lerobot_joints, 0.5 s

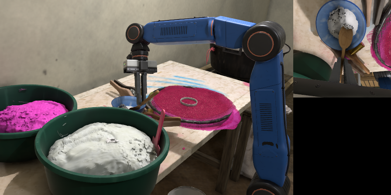R joints -7 9 94 21 97 -144, 789 89 108, -37 32 -87, -53 -84 -9, 10. Camera 95 1012 656, 53 -74 -42, -79 -61 7
{"j1.pos": -6.7, "j2.pos": 9.3, "j3.pos": 94.0, "j4.pos": 21.3, "j5.pos": 96.6, "j6.pos": -143.9, "grip.pos": 8}

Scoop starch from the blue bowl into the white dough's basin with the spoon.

{"j1.pos": -9.5, "j2.pos": 5.3, "j3.pos": 98.4, "j4.pos": 12.8, "j5.pos": 82.4, "j6.pos": -143.2, "grip.pos": 0}
